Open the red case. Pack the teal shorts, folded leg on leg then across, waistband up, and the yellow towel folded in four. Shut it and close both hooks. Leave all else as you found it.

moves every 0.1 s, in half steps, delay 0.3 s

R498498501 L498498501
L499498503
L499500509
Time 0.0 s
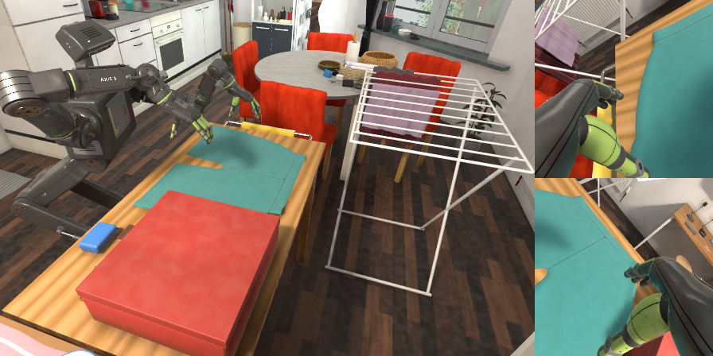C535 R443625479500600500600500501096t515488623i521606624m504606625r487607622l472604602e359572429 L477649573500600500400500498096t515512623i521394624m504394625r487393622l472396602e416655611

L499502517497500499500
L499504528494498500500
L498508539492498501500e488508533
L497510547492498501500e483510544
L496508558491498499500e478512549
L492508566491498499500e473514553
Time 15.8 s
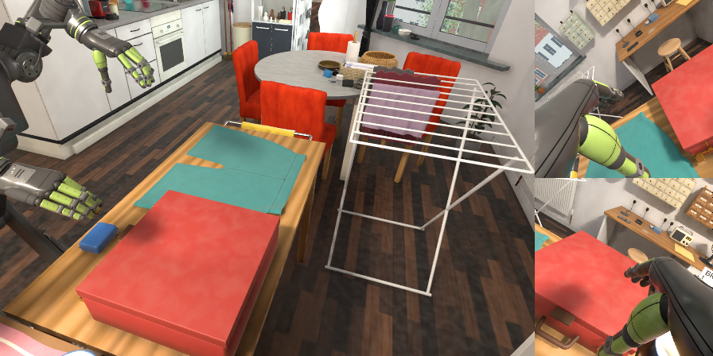C535 R403614379531594517595472483096t515488623i521606624m504606625r487607622l472604602e330579305 L412572447525597493407526527096t515512623i521394624m504394625r487393622l472396602e355515529

R501490521484488495500e524474515
R499490517487490494500e520480515
R500492513490494495500e513484508
R501494508493496498500e511486507
Re506494504
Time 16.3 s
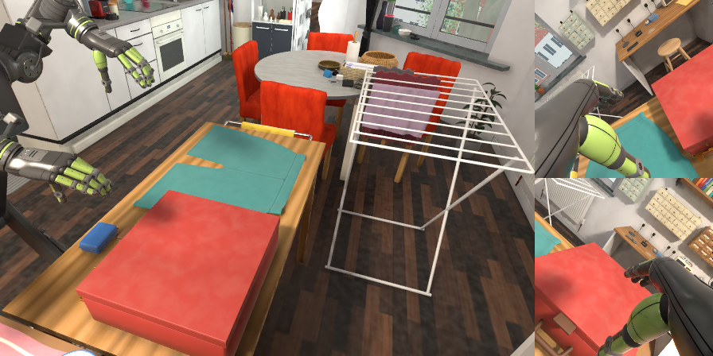C535 R404611386535593506594465500096t515488623i521606624m504606625r487607622l472604602e339570310 L412572447524597493407526527096t515512623i521394624m504394625r487393622l472396602e355515529

hold
hold
hold
hold
hold
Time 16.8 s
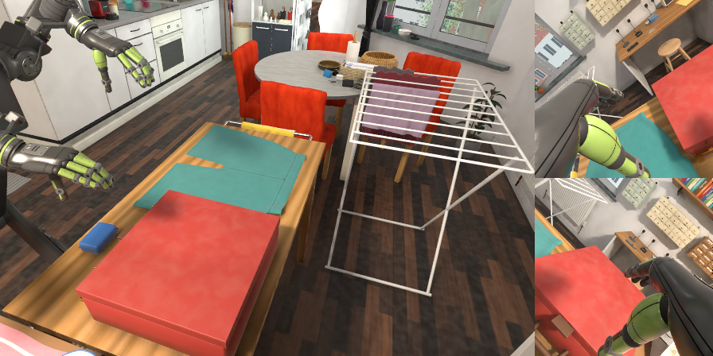C535 R405610388537593502593463505096t515488623i521606624m504606625r487607622l472604602e342567312 L413572447525597493407526527096t515512623i521394624m504394625r487393622l472396602e356514529

hold
R496496499
R496496499
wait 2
R495510504500498494500t500508501i500493501m500492500r500492500l500494503
R492522509502496487500t500511501i500488501m500488500r500488500l500491505
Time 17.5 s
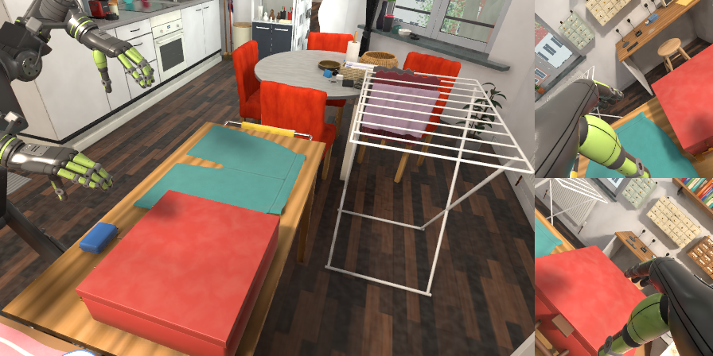C535 R405610388537593502593463505096t515488623i521606624m504606625r487607622l472604602e342567312 L412572447524597493407526527096t515512623i521394624m504394625r487393622l472396602e356515529

R487538513502496480500t500514501i500486501m500488500r500488500
R484548516504496473500t500512500i500489500m500488500r500488500l501494503e496564499
R485552518503494472500t500512500i500489500m500488500r500488500l501491503e495566504
R485552518504494473500t500512500i500490500m500488500r500488500l500489502
R485550518503494472500t500512500i500489500m500488500r500488500l500488501
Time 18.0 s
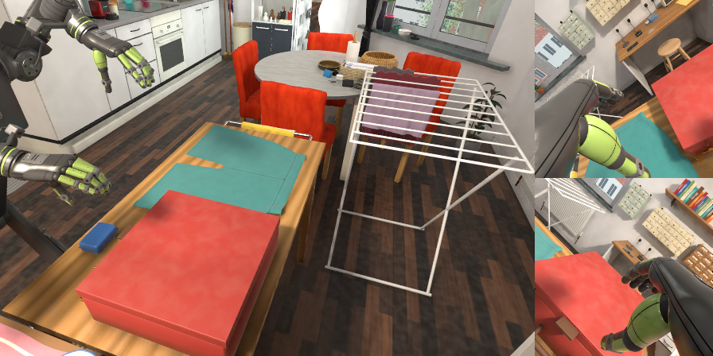C535 R403616390547588504588453507076t515502625i521591626m504593625r488594622l472596607e341573312 L412572447524597493407525527096t515512623i521394624m504394625r487393622l472396602e356515529

R485554518505494471500t500510500i500488500m500488500r500488500l500492499
R489554518505494471500t500509500i500495500m500495500r500495500l500491499e485566513
R493556517503494472500t500502500i500495500m500495500r500495500l500496500e489560518
R506564513504494473500t500503500l500495500e490556522
R517568507506494475500t500502499i500496499m500498499e494552525
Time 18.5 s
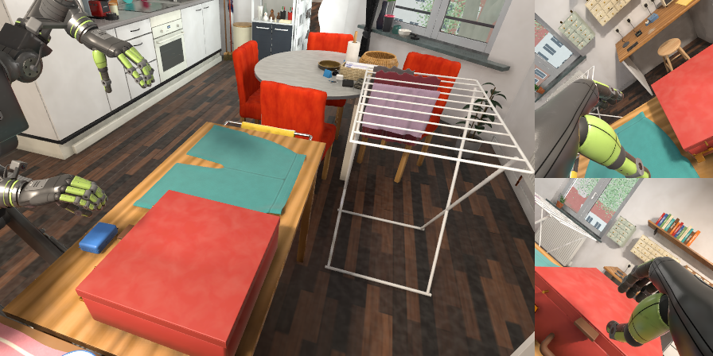C535 R400631395567573510573432510039t515519625i521573626m504574625r488574622l473579609e338592313 L412572447524597493407526527096t515512623i521394624m504394625r487393622l472396602e355515529

R518558505505496477500t501510498i500493499m500497499l500498500e497542524
R514542504503496484500t500503500i500498500m500499500
R505520503t500506499i500497499m500498500
R500506500499500498500t499496501i500504501m500501501
hold
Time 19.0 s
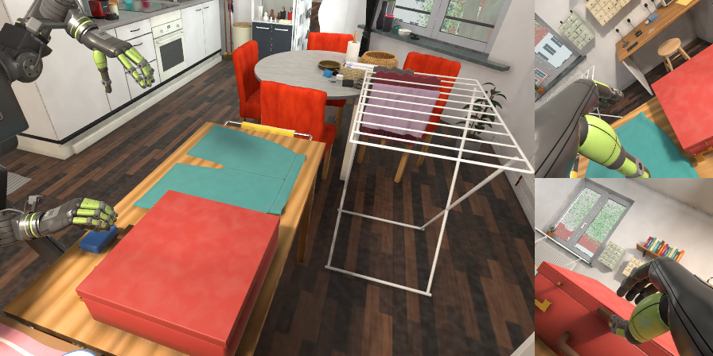C535 R403646398581556516555417511026t516527623i521567625m504569625r488571622l473572609e336607319 L413572447524597493407526527096t515512623i521394624m504394625r487393622l472396602e355515529

Ri500503501
hold
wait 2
R499496498
hold
hold
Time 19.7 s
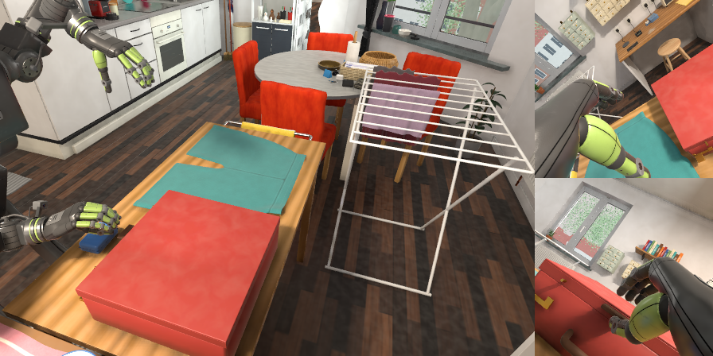C535 R404648398582555517554416511031t515524624i521570626m504570626r488571622l473572609e336609321 L412572447524597493407526527096t515512623i521394624m504394625r487393622l472396602e355515529

hold
R508510499
R518520498
R525518498
R529508499
R532502502
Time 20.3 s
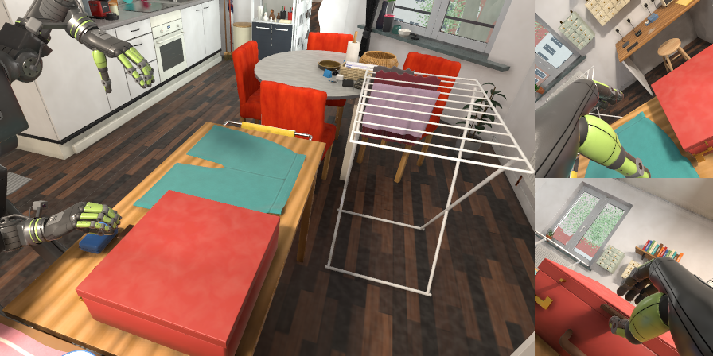C535 R405649398582555516554416511031t515524624i521570626m504570626r488571622l473572609e336609321 L412572447524597493407526527096t515512623i521394624m504394625r487393622l472396602e355515529

R530498501e518494511
R517498501
hold
hold
hold
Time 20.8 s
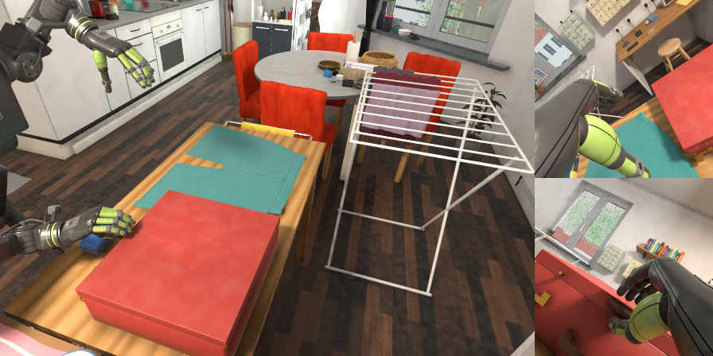C535 R413652398582555516554416511031t515524624i521570626m504570626r488571622l473572609e339609324 L412572447524597493407525527096t515512623i521394624m504394625r487393622l472396602e355515529

R497498499
hold
R497498499
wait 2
Rt500505500i500494500m500494500r500495500l500495500
R497494499t501509498i500494498m500497499r500494500l500494500
R497488499502500499500t500504500i500496500m500496500l500496500
R497480499t501509498i500494499m500497499r500494500l500494500
R500470500504500501500t502519494i500490497m500495498r500495500
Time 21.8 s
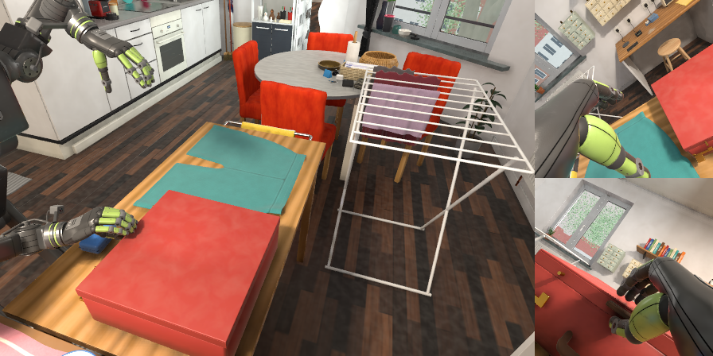C535 R414652398582555516554416511031t515524624i521570626m504570626r488570622l473572609e340609324 L412572447524597493407526527096t515512623i521394624m504394625r487393622l472396602e355515529

R499462498505502503500t502522492i499489496m500495498l500496500
R503450497507502502500t500497501i500504501m500501501r500503500l500503500e504476488
R505442496507502502500t500495502i500506502r500504499e506470485
R506434494509504503500t500494502m500502501e505468484
R510428492509504503500t500498501i500502501r500501500e506468485
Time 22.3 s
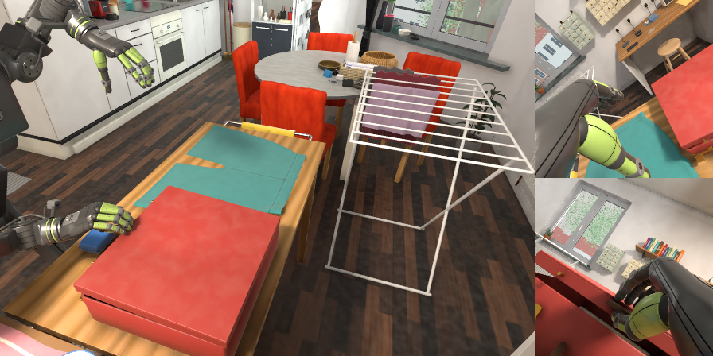C535 R414647398582555518554416508013t515534623i521560624m504563624r487561622l472563609e339607322 L412572447524597493407525527096t515512623i521394624m504394625r487393622l472396602e355515529

R514426491509504503500i500499500e506466485
R516426492509504503500t500503499e506466487
R518428492508504504500t500505499i500499499e510464491
R522430491508504504500t500507499e510462492
R524432490508504504500e511462494
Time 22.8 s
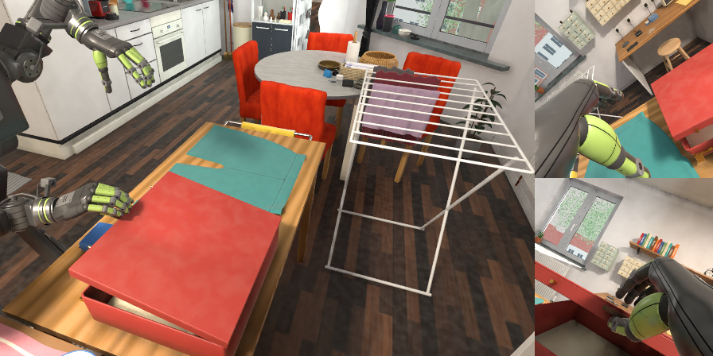C535 R417630396581556520557418499026t515524626i521565626m504565625r487565622l472566609e341599318 L413572447524597493407525527096t515512623i521394624m504394625r487393622l472396602e355515529

R528432489507506502500t501507499e511464494
R530434488508506504500t501506498e512464498
R532436487508506504500t501506498e512462498
R532440487506506504500t500506498e513462500
R530448488506504504500t500505499e511466503
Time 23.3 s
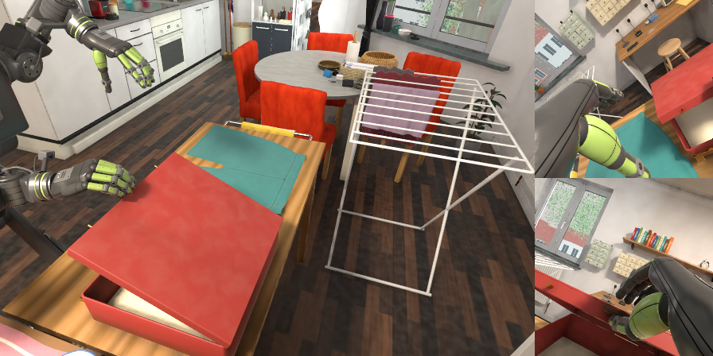C535 R425612394580557520559420491022t515527625i521564625m504565625r488565622l472566609e344589317 L412572447524597493407525527096t515512623i521394624m504394625r487393622l472396602e355515529

R528456489504504505500e513466506
R523462493503504503500
R513476496
Rt500503499
Rt501502500
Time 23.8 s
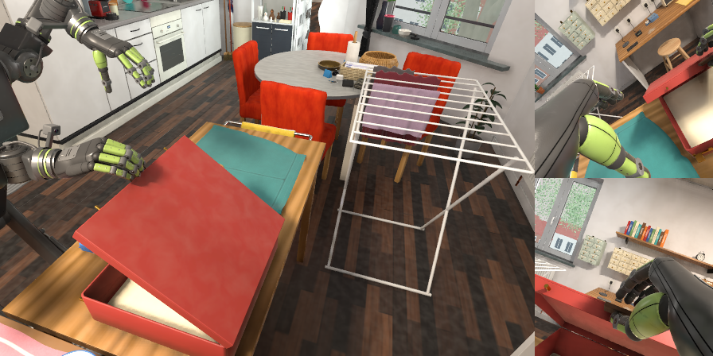C535 R434597391578559520562424483019t515531624i521564625m504565625r488565622l472566609e347579317 L412572447524597493407526527096t515512623i521394624m504394625r487393622l472396602e355515529

hold
R499496498
R509486495501502502500
R522472491t500502499
R536458488503504503500
R546452485506506506500e517464513
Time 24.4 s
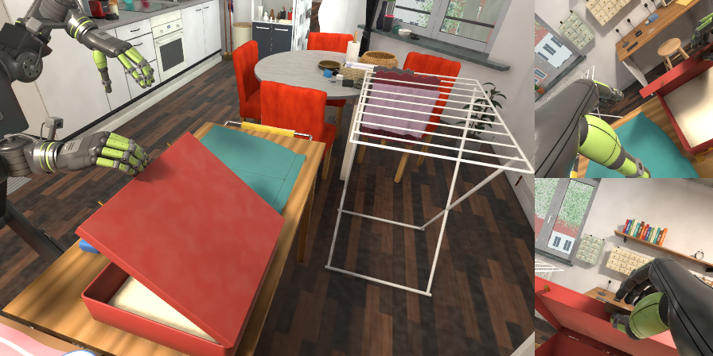C535 R436594390578560519563424482019t515530624i521564625m504565625r488565622l472566609e348578317 L412572447524597493407525527096t515512623i521394624m504394625r487393622l472396602e355515529

R549448484506506506500t500502500e518460515
R551450483504506507500t500501500e516464516
R553452481504506505500e520466523
R555458482504506505500
R557460481502506508500
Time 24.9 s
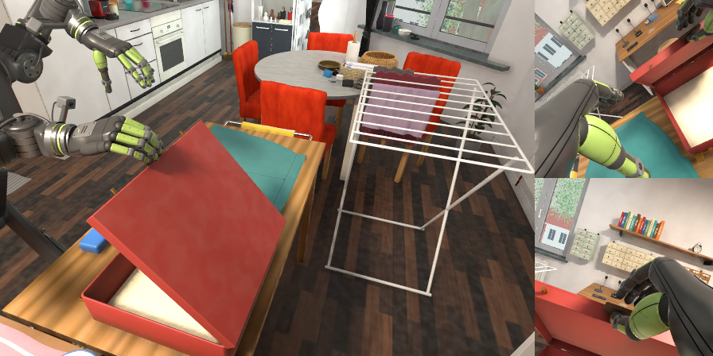C535 R447583386576563518565428476020t515530624i521564625m504565625r488565622l472566609e351570320 L412572447525597493407526527096t515512623i521394624m504394625r487393622l472396602e355516529

R557460481503506509500
R555466482503506509500
R551472483503504509500e522470535
R549474484503504509500t501501500e520472536
R549478484502504508500e521476539
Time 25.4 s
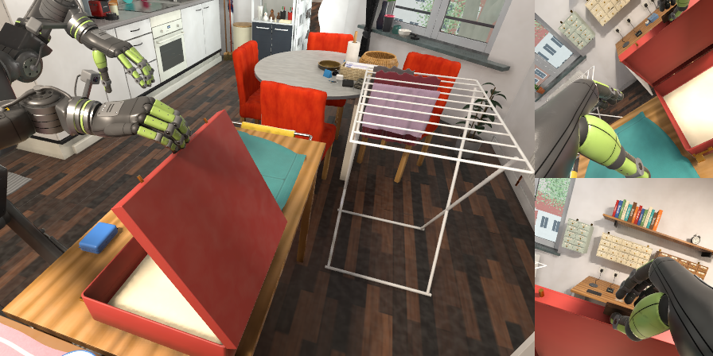C535 R463573381572568516569434470020t515530624i521564625m504565625r488565622l472566609e356562326 L412572447524597493407526527096t515512623i521394624m504394625r487393622l472396602e355515529

R540482487502504506500
R528488489502502506500
R513494494
hold
Rt500499500
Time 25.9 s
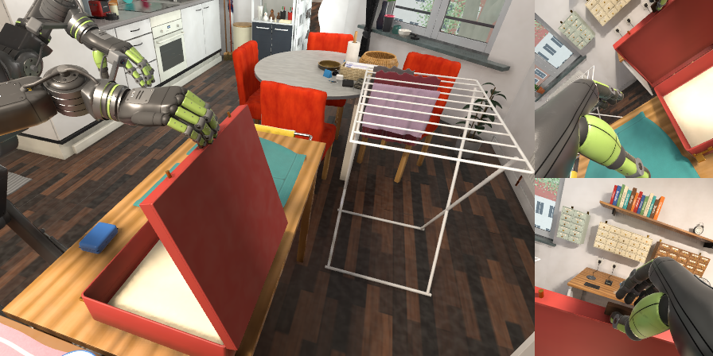C535 R475568377567572516573440466019t515531624i521564625m504565625r488565622l472566609e361555336 L412572447524597493407526527096t515512623i521394624m504394625r487393622l472396602e355515529

R497498499
hold
R494498496 B500500501
R492498490500502500500 B501501503
R491498484t499499501 B502501505
R487498481500504500500 B502502507
R485498473500504500500 B502502508
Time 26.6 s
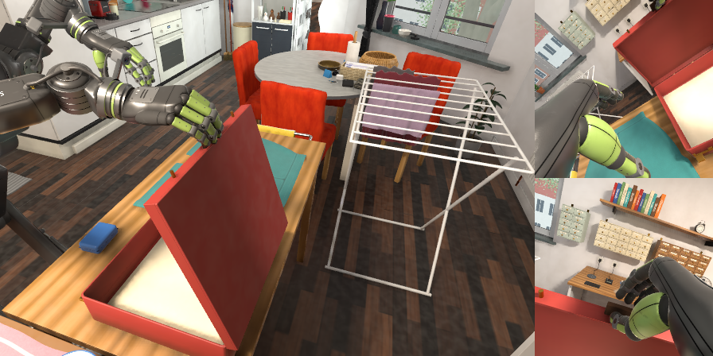C535 R477567377566573516573441466019t516530624i521564625m504565625r488565622l472566609e362555337 L412572447524597493407526527096t515512623i521394624m504394625r487393622l472396602e355515530

R481498468500504500500t499499500 B503503510
R477500463500504500500 B504503512
R476500459500506500500 B504504514
R475498456500508500500t499499500e480498471 B504504516
R474498452500508500500e474496466 B505505517
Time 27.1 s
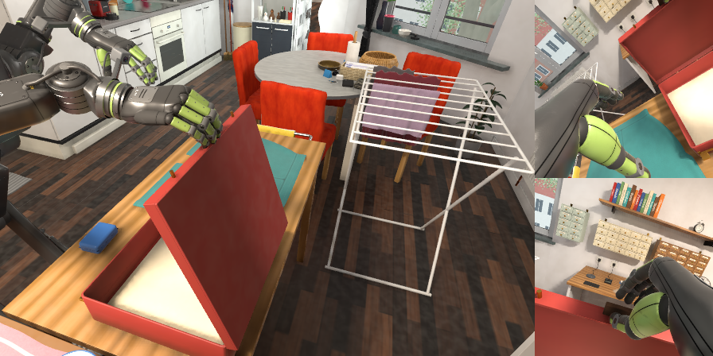C535 R477567376566573516573441466020t515529625i521564625m504565625r488565622l472566609e363555335 L413572452525597494406526524096t515512623i521394624m504394625r487393622l472396602e354515532

R470498447500508500500e474498464 B505505519
R469498443500508500500e470500461 B506505520
R466498442500508500500e468502460 B506505521
R465498440500508500500e465504459 B506506521
R464500436500508500500t499500499e463504457 B506506522
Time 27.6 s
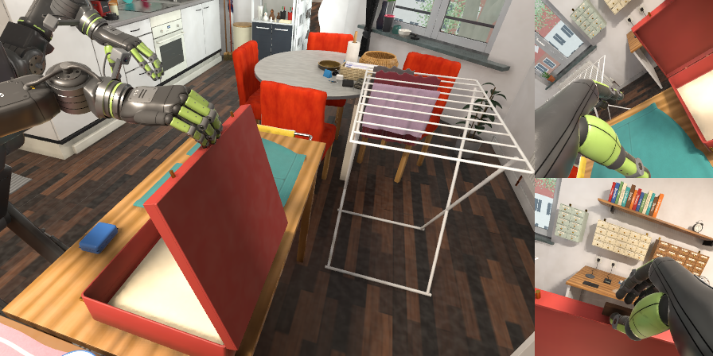C535 R477567376566573516573441465020t515529625i521564625m504565625r488565622l472566609e366555331 L415572461525597495405526518096t515512623i521394624m504394625r487393622l472396602e351515536

R462498435500510500500e460504456 B507506523
R462498435500510500500e461506458 B507506524
R462498435500510500500e459504459 B507506525
R461498433500510500500t500501500e457504459 B507506525
R460498435500510500500e458504461 B507507524
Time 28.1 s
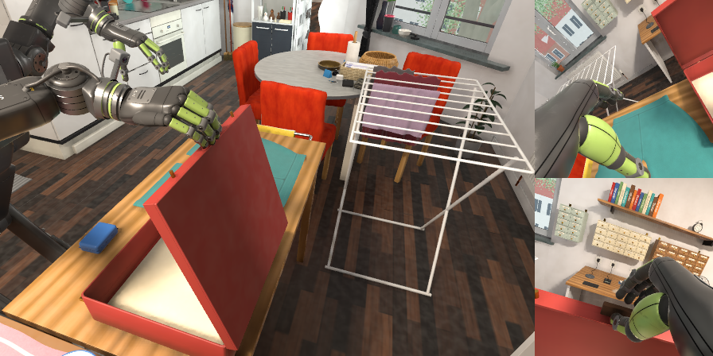C535 R477567376566573516573441465020t515529624i521564625m504565625r488565622l472566609e369555327 L416572471525597497404526511096t515512623i521394624m504394625r487393622l472396602e346515542

R460498435500510500500t501501501e456504462 B507507524
R462498435500508500500 B507506524
R462498437498508501500 B507506524
R465498438500510500500 B506506523
R466498442500510500500 B506506522
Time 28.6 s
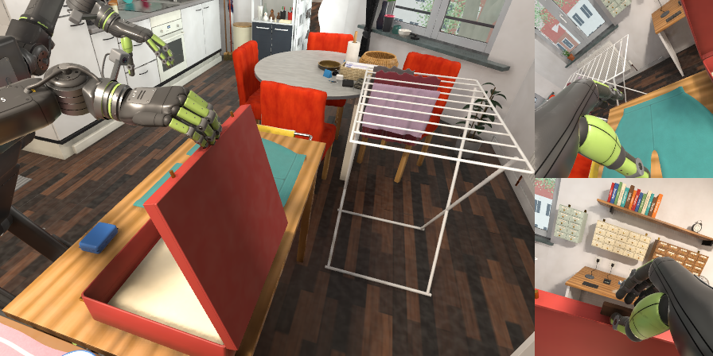C535 R477567376567573516573441465020t515529624i521564625m504565625r488565622l472566609e372557324 L416572485525597500403525501096t515512623i521394624m504394625r487393622l472396602e340515549

R467498444500508500500 B506505521
R467498445500508500500t500499500 B506505520
R470498449500508500500 B505505518
R472498454500506500500e463498478 B505505517
R474498458500506500500e466500480 B505504516
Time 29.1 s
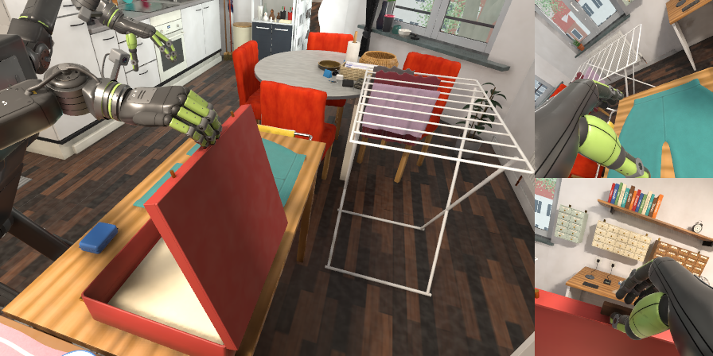C535 R477567376567573516573441465020t515530625i521564625m504565625r488565622l472566609e374559323 L416572497525597502404526493096t515512623i521394624m504394625r487393622l472396602e334515554

R477498461500506500500t499499500 B504504515
R481500466498506501500t499500500 B503503513
R482500470 B503503511
R486498475500504500500 B503502509
R489498480 B502502507
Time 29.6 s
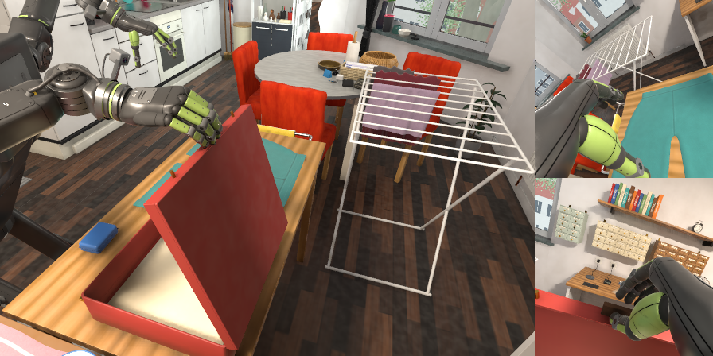C535 R477567376567573516573441465020t516529625i521564625m504565625r488565622l472566609e374561323 L414572505525597503404525487096t515512623i521394624m504394625r487393622l472396602e329515557

R492498488500502500500 B501501505
R493500492 B501501503
hold
hold
Rt499499500
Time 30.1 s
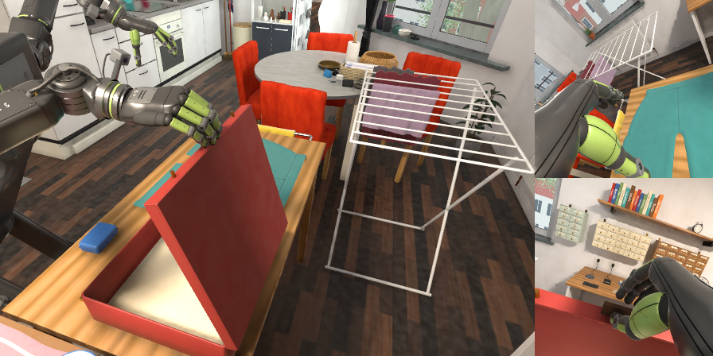C535 R477567376566573516573441465020t515530625i521564625m504565625r488565622l472566609e374562323 L414572509525597504405525485096t515512623i521394624m504394625r487393622l472396602e327515559

hold
Rt499498500
hold
Rt499498500
hold
R498498501
hold
R500496500
R509494497501500502500t499498500
R521490493502498506500
R539486489502498512500
R552486485502500514500
R556486484503502516500
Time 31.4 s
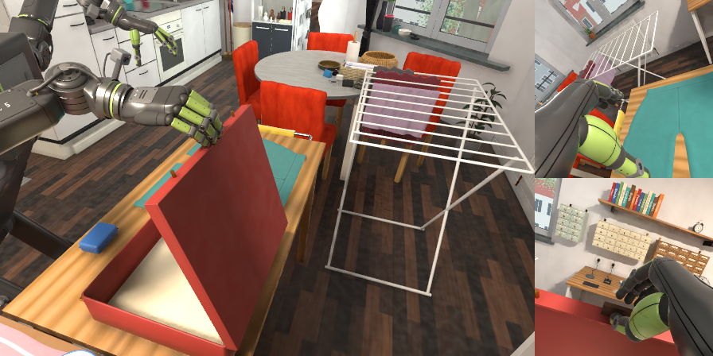C535 R478567376566574516574442465021t515529624i521564625m504565625r488565622l472566609e375562324 L414572509525597504405526484096t515512623i521394624m504394625r487393622l472396602e327515559

R556488484503502516500t500500501
R556490484505500515500
R556492484504500513500t500500501
R551496488502502512500
R545498489502502512500e535482537
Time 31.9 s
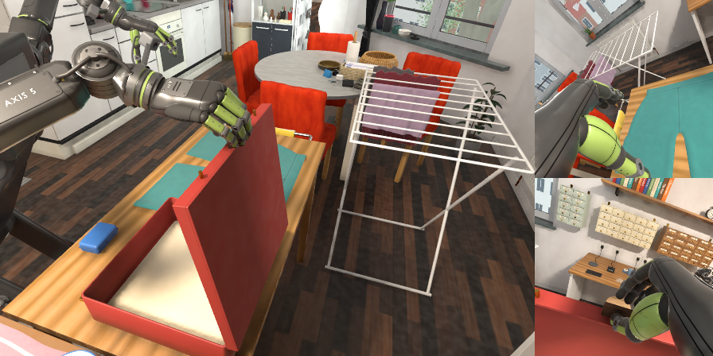C535 R491564372555581518581453464021t514529624i521564625m504565625r488565622l472566609e384558330 L414572509525597504405526484096t515512623i521394624m504394625r487393622l472396602e327515559

R535498491503502509500e527482531
R529498493502502506500
R522498495501500504500t501498500
R513498496501500504500
R506498498t501497500
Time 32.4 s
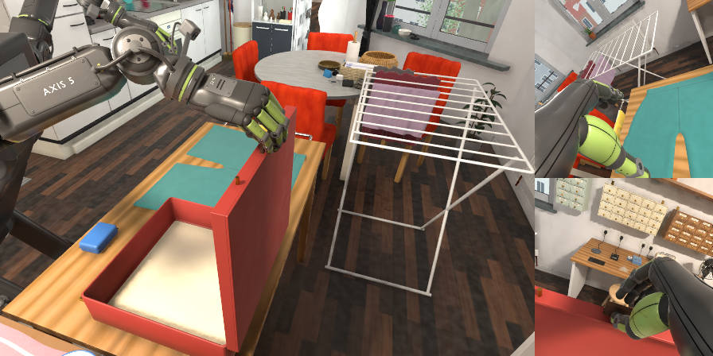C535 R504564368545587521585465462019t514531625i521564625m504565625r488565622l472566609e393553339 L414572509525597504405526484096t515512623i521394624m504394625r487393622l472396602e327515559

hold
hold
hold
hold
hold
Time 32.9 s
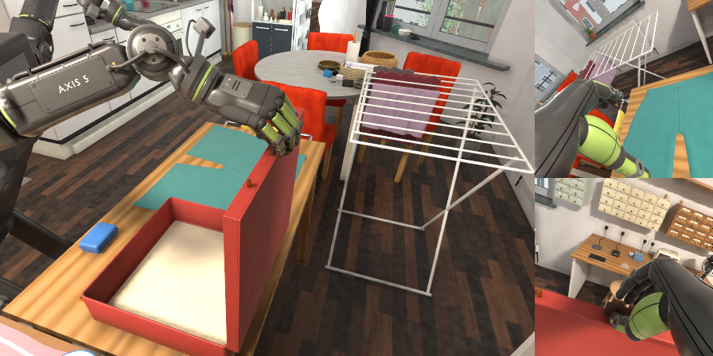C535 R508564367542588522586468461020t515529624i521564625m504565625r488565622l472566609e396552343 L414572509525597504405526484096t515512623i521394624m504394625r487393622l472396602e326515559

R497498503t499499500
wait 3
R509498497499500503500
R522500495500500506500t500499501
R527502493502500508500
R527502493502500508500
R525502494500502506500
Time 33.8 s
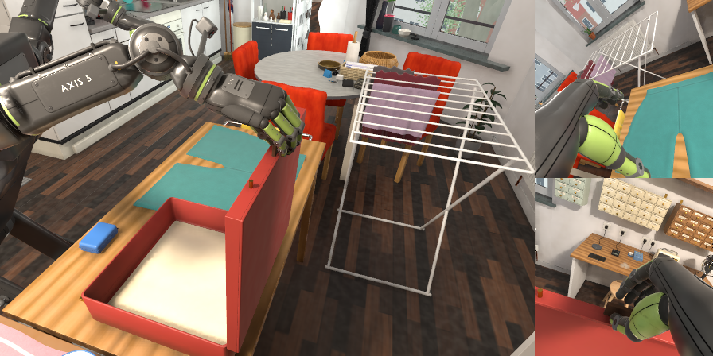C535 R509564367541589521587469461021t515529624i521564625m504565625r488565622l472566609e397552344 L414572509525597504405526484096t515512623i521394624m504394625r487393622l472396602e326515559

R520502496499502504500
R511500496501500504500
R506500498
hold
R498498501t500497500
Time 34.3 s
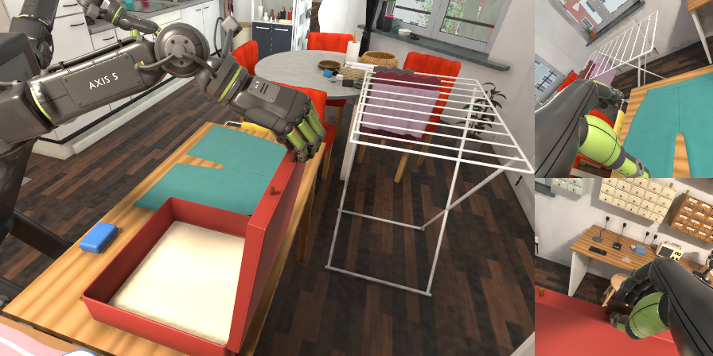C535 R516565365536591522588475460019t515531625i521564625m504565625r488565622l472566609e404551354 L414572509525597504405526484096t515512623i521394624m504394625r487393622l472396602e326515559

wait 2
R496494501t499490500i500506500m500506500r500506500l500506500
R494490502t500481500i500514500m500513500r500511500l500513500
R494486502t500480499r500511500l500512500
R492482502t500490500r500508500
R489476504t500501500
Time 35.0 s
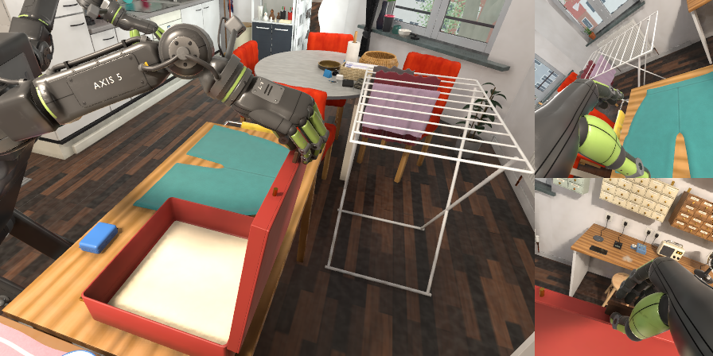C535 R517565364535591523588476460023t515528624i521565625m504566625r487566622l472568609e405550356 L414572509525597504405526484096t515512623i521394624m504394625r487393622l472396602e326515559

R487472504
R491480503t500504500
hold
hold
R482494508t500498500i500502500m500503500r500502500l500503500
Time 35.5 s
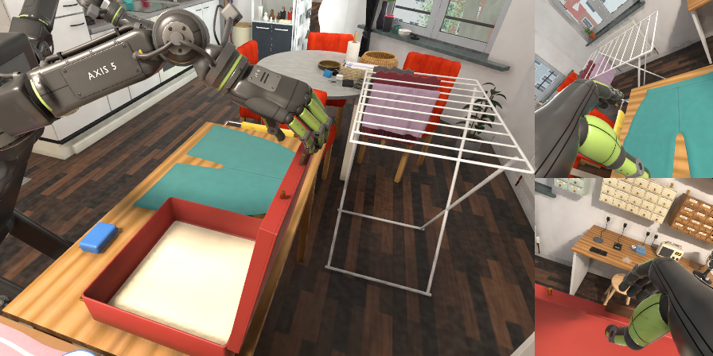C535 R515560365535591523588476460049t515514624i521578625m504578625r487578622l472580609e404548356 L414572509525597504405525484096t515512623i521394624m504394625r487393622l472396602e326515559

R459490518
R437486525i500502500r500502500
R427488533498500501500e460496448
R440510536494490502500e471498463
R463534540491480505500
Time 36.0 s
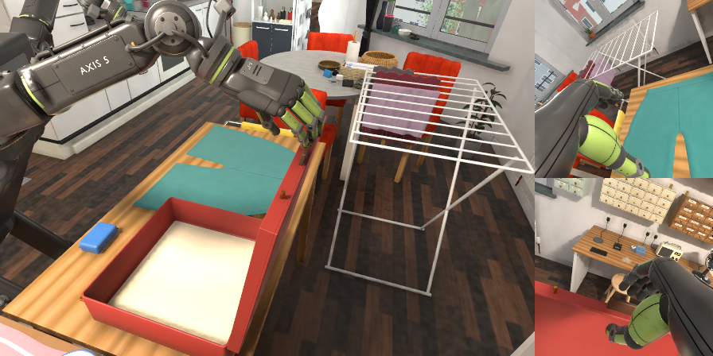C535 R512559367535591523588475460051t515514624i521579625m504580625r487580622l472582609e402548352 L414572509525597504405525484096t515512623i521394624m504394625r487393622l472396602e326515559

R478550541490472508500
R481554540490470508500
R481556540490472508500
R481552538489472506500
R479552538489472506500
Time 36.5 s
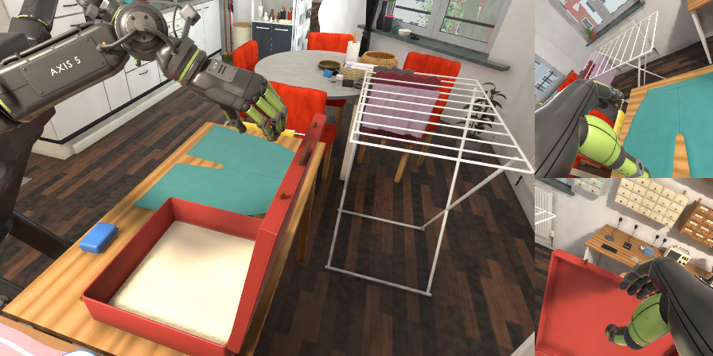C535 R499564376531593521593476473052t515513624i521580625m504581625r487581622l472583609e395550342 L413572509525597504405526484096t515512623i521394624m504394625r487393622l472396602e326515559

R480554540489470506500
R481556540490470508500
R485558537490472508500
R492562532489472506500e511516509
R497568528489472506500e515516514
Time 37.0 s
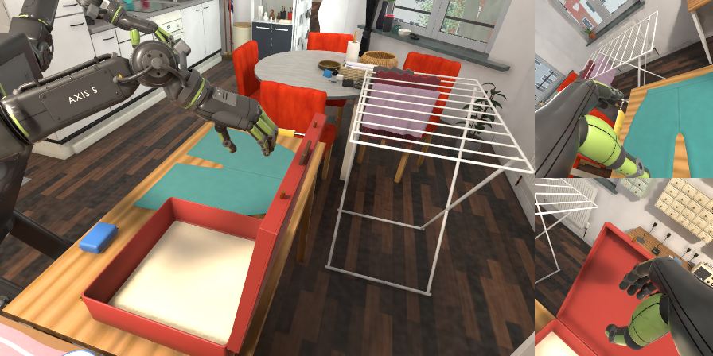C535 R494580387520596518598480501052t515513624i521580625m504581625r487581622l472583609e396556341 L414572509525597504405526484096t515512623i521394624m504394625r487393622l472396602e326515559

R498570526489472506500
R498574526489472506500
R498570526489472506500
R498570526489472506500
R500570525489472506500
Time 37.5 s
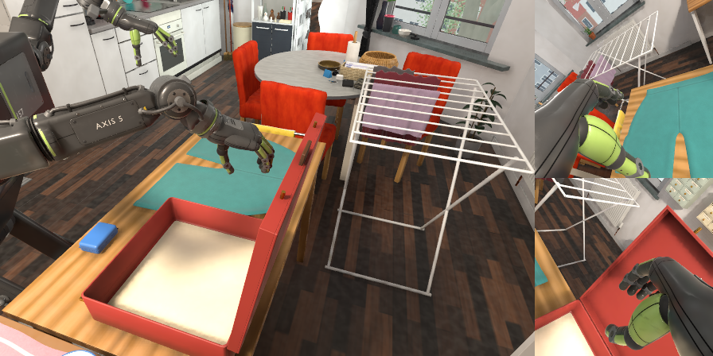C535 R492596394510599513596487525052t515513624i521580625m504581625r487581622l472583609e399561344 L414572509525597504405526484096t515512623i521394624m504394625r487393622l472396602e327515559

R499570523489472506500
R498556520491478505500
R496538514494484502500
R496518508e508502510
R497504503498498501500e502496506
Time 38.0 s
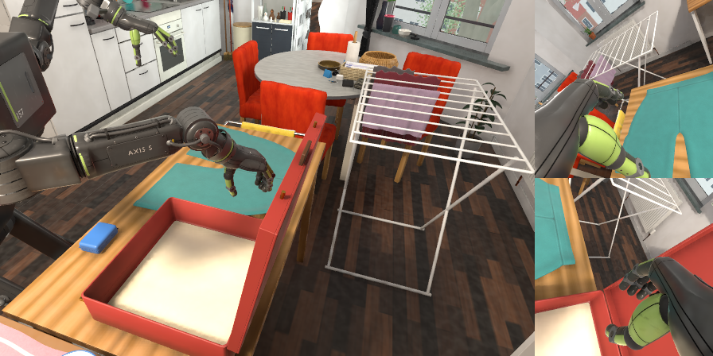C535 R492618401501600503585497553052t515513624i521580625m504581625r487581622l472583609e405569351 L414572509525597504405526484096t515512623i521394624m504394625r487393622l472396602e326515559

R498496501
hold
hold
L499498503
L497496511500498500500
